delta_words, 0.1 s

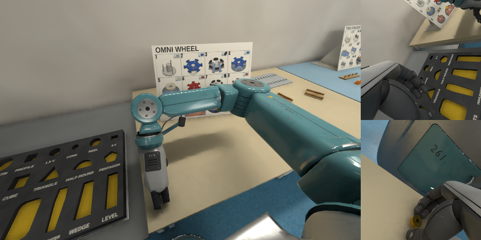R -50 368 109, 0 100 -4, 13 -4 -99, 31, tips 15 24 124, 24 70 125, 6 70 125. L -424 210 -2, 0 100 0, -22 0 -98, 31, tips 15 -24 125, 24 -70 126, 6 -70 125. Base. Head -23 44. Camera 383, 0 70 72, 100 0 0

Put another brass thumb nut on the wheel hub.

R down 1 close 7t500506500i500496500m500494500 L right 0 close 1t500500500m500501500 B500500500 E501500
